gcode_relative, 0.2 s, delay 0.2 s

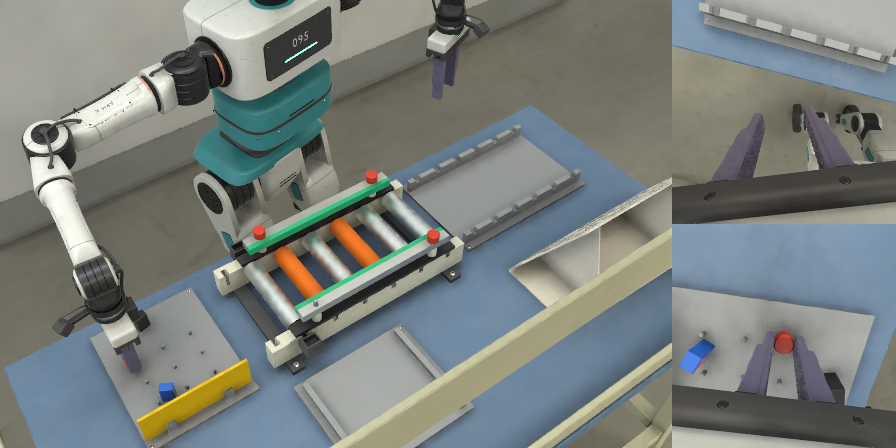R 300 -656 24, 0 0 -100, -97 23 0, 25. L 331 296 159, 0 0 -100, 16 -99 0, 52. Base. Camera 1141 -927 1248, -47 48 -74, 73 68 -2

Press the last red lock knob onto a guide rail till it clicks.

T1 G91 G1 X-0.1 Y-0.1 Z27.1 A0.0 B0.0 C0.0 S15.9
T2 G91 G1 X0.0 Y0.0 Z0.0 A0.0 B0.0 C0.0 S51.4
